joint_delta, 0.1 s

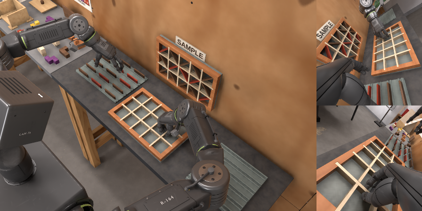R joints 85 20 -101 74 117 -55 -50, 527 10 24, -5 -8 -100, -8 99 -7, 1, tips 13 34 104, 17 48 105, 2 47 101, -9 33 55, -17 33 50. L joints 89 70 -85 89 115 -66 -45, 528 330 143, 0 0 -100, -50 86 0, 81, tips 13 11 103, 20 -89 104, 6 -90 105, -8 -33 56, -18 -33 50. Torso joints 704. Base. Camera 41 -435 995, 45 45 -78, 71 -70 0

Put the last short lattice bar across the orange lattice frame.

R498499500498500500499499t499502499i500499500m500499500r500500500l500500500 L498492495495481522538493t500492501i500511501m500508500r500500500l500500500 B500500500
